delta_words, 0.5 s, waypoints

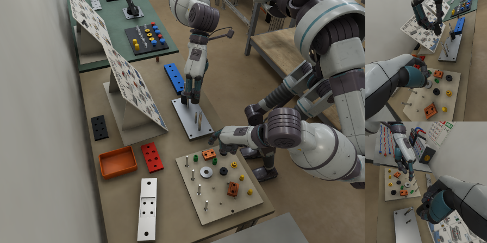R 50 665 716, 0 100 -2, -35 -2 -94, 24, tips 21 35 153, 34 78 155, 9 80 155. L 163 744 491, 0 100 0, 91 0 -42, 0, tips 44 -96 117, 40 -137 149, 8 -50 80. Base. Camera 885, 0 76 65, 100 0 0

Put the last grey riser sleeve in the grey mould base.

R right 22 down 21 near 25 tipnear 1 ccw 3 close 14t500507498i499498499m500495498 L right 0 tipaway 0t500499500i500500500m500500500 B500500500
